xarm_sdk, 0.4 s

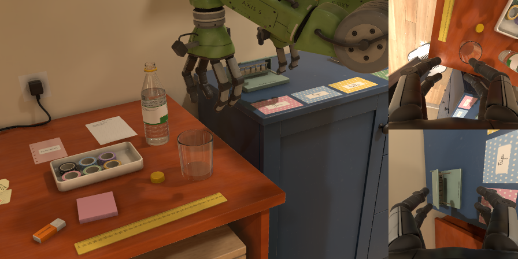R 407 -293 172, 20 -62 -76, -59 54 -59, 91, tips 18 -54 147, 18 53 147, -18 53 147, -18 -53 147. L 461 114 199, -1 0 -100, 88 -48 -1, 52, tips 18 37 147, 18 -31 147, -18 -31 147, -18 31 147. Camera 200 905 546, 32 -84 -44, -94 -33 -6
right.set_servo_cartesian([406.9, -292.7, 172.4, -142.2, -15.0, -143.8])
right.set_gripper_position(613)
right.move_thumb(18.4, -53.9, 147.1)
right.move_index(18.4, 53.1, 146.8)
right.move_middle(-18.4, 53.1, 146.8)
right.move_ring(-18.4, -53.1, 146.8)
left.set_servo_cartesian([461.3, 114.1, 198.9, -179.5, 0.1, 61.4])
left.set_gripper_position(350)
left.move_thumb(18.4, 36.8, 147.0)
left.move_index(18.4, -31.1, 147.0)
left.move_middle(-18.4, -31.1, 147.0)
left.move_ring(-18.4, 31.1, 147.0)

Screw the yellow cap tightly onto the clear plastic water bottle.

right.set_servo_cartesian([470.2, -289.0, 178.6, -127.3, -31.2, -126.3])
right.set_gripper_position(624)
right.move_thumb(18.4, -54.0, 147.0)
right.move_index(18.4, 54.5, 146.7)
right.move_middle(-18.4, 54.5, 146.7)
right.move_ring(-18.4, -54.5, 146.7)
left.set_servo_cartesian([506.6, 115.1, 187.3, -179.8, -0.3, 89.4])
left.set_gripper_position(291)
left.move_thumb(18.4, 31.5, 146.8)
left.move_index(18.4, -27.6, 146.5)
left.move_middle(-18.4, -27.6, 146.5)
left.move_ring(-18.4, 27.6, 146.5)
